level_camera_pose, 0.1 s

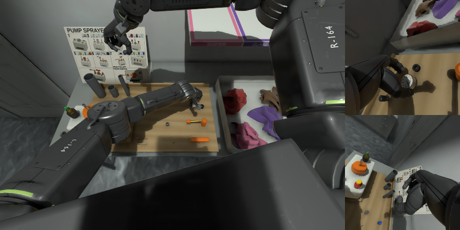R -169 308 403, -1 100 0, -91 -1 41, 12, tips 14 22 91, 14 57 92, 5 36 62, -8 34 55, -18 33 50. L 116 613 409, 0 100 0, -65 0 -76, 50, tips 13 -8 104, 20 -70 105, 6 -71 105, -8 -34 55, -18 -32 50. Base. Head -15 61. Camera 681, 0 88 48, 100 0 0
R458577351499600500409499541012t500500500i500500500m500500500r500500500l500500500 L529653352500600500435500424050t500500500i500500500m500500500r500500500l500500500 B500500500 E500500

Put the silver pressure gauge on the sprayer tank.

R458577351500600500409500541012t500499500l500500499 L528657352500600500436500423050
